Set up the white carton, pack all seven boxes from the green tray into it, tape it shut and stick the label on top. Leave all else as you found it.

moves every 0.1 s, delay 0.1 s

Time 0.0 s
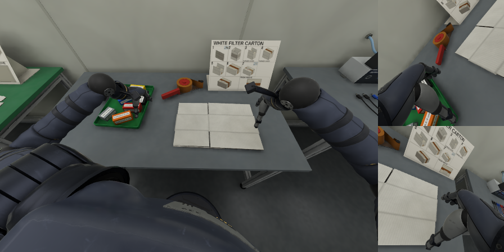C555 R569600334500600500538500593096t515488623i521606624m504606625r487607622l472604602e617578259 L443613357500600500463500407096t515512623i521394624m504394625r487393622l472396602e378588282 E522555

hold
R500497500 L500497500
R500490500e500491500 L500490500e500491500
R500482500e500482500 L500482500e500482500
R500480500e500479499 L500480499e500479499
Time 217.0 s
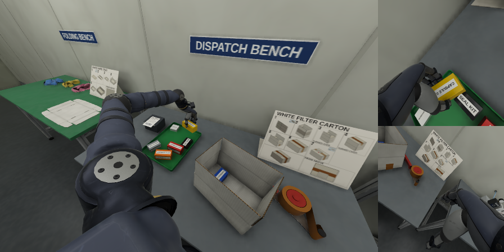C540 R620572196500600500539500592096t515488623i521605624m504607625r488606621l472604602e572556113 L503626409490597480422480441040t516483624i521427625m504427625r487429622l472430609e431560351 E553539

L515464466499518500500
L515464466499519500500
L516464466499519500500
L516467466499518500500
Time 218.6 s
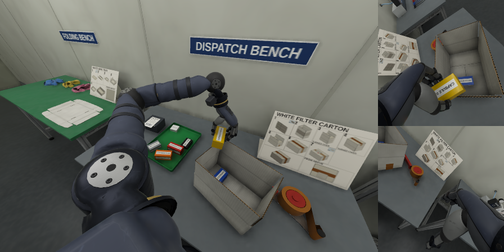C540 R619573196500600500539500592096t515488623i521605624m504607625r488606621l472604602e572557113 L535596345477597500413479544040t516483625i521427625m504427625r487429622l472430609e451558358 E553539

L522502461500517500500
L522502461500517500500
Re501500500 L522502461499518500500e535486502
L517502471499514500500
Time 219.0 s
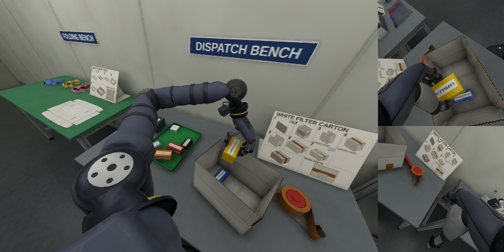C540 R619573196500600500539500592096t515488623i521605624m504607625r488606621l472604602e572557113 L545597327477597507428479566040t516483625i521427625m504427625r487429622l472430609e467557360 E553539

L507500487
hold
L499500501500500499500
L499500501
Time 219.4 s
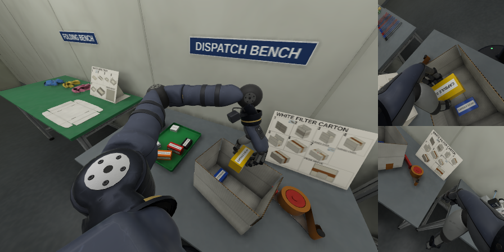C540 R619573196500600500539500592096t515488623i521605624m504607625r488606621l472604602e572557113 L548597322478597508434479572040t516483625i521427625m504427625r487429622l472430609e470555360 E553539

hold
Lt498479496
hold
hold
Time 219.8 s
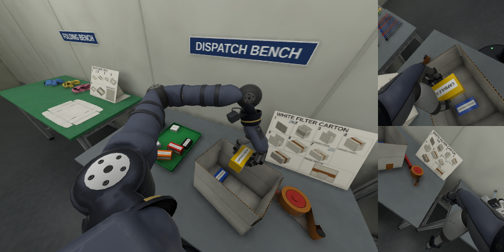C540 R619573196500600500539500592096t515488623i521605624m504607625r488606621l472604602e572557113 L548597322478597509434479572040t515483625i521428625m504427625r487428622l472430609e470556360 E553539

hold
hold
hold
hold
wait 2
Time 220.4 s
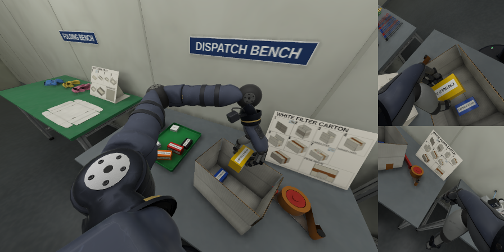C540 R619573196500600500539500592096t515488623i521605624m504607625r488606621l472604602e572557113 L548597322478597508434479572040t515483625i521428625m504427625r487428622l472430609e470556360 E553539

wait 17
Lt500479495i499511498m500506498
hold
hold
hold
hold
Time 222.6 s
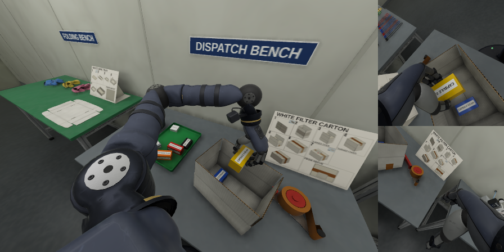C540 R619573196500600500539500592096t515488623i521605624m504607625r488606621l472604602e572557113 L548597322478597508434479572040t515483624i520427625m504428625r487428622l472430609e470556360 E553539

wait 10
L500518500
L500537499
L500544499500501500500
L500544499e501515499
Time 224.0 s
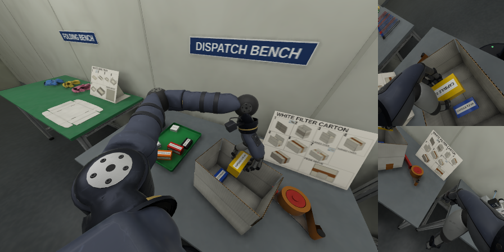C540 R619573196500600500539500592096t515488623i521605624m504607625r488606621l472604602e572557113 L548610322478597509435479573040t515483624i520427625m504428625r487428622l472430609e470561360 E553539

L500544498500501500500e501515499
L500543498500501499500e501514499
Re500498499 L500543499500501499500
L499543499500501500500
